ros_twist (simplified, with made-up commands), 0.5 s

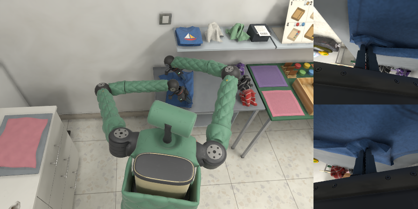R 857 -71 764, 2 -61 -79, 87 40 -29, 3. L 623 -131 763, 2 -67 -74, 100 4 0, 4. Base. Camera -488 7 2120, 61 6 -79, 14 -99 3

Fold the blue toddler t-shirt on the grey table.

right_twist: {linear: {x: 0.000, y: 0.000, z: -0.001}, angular: {x: 0.00, y: 0.00, z: 0.00}}
right_gripper: {position: 0.018}
left_twist: {linear: {x: 0.001, y: 0.000, z: 0.000}, angular: {x: 0.00, y: 0.00, z: 0.00}}
left_gripper: {position: 0.019}
cmd_vel: {linear: {x: 0.000, y: 0.000}, angular: {z: 0.000}}
